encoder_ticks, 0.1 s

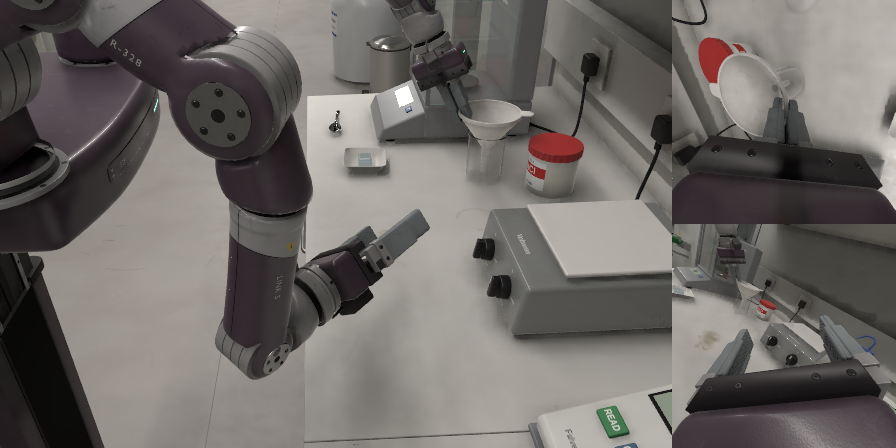R joints 14 54 62 74 -59 -102 133, 456 -91 167, 72 69 11, 50 -62 61, 94. L joints 23 68 7 61 40 31 13, 641 353 127, 43 -18 -89, -83 32 -46, 8. Torso joints 902. Camera 379 -728 598, 1 84 -55, 100 -4 -3
2203,2665,2759,2885,1376,889,3566,94,2308,2818,2123,2741,2503,2400,2199,8,902

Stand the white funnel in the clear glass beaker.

2203,2665,2759,2885,1376,889,3566,94,2308,2820,2121,2739,2500,2402,2203,30,902
